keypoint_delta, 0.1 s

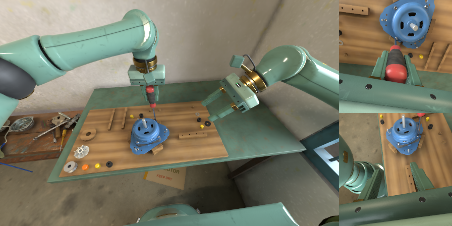R 131 276 255, -70 71 -9, -12 1 99, 58. L -70 291 334, 1 100 1, -100 1 -1, 29. Base. Camera 524, 0 75 66, 100 0 0

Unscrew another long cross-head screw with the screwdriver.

R500500500500500501500500501 L501502502528499490465499508 B500500500
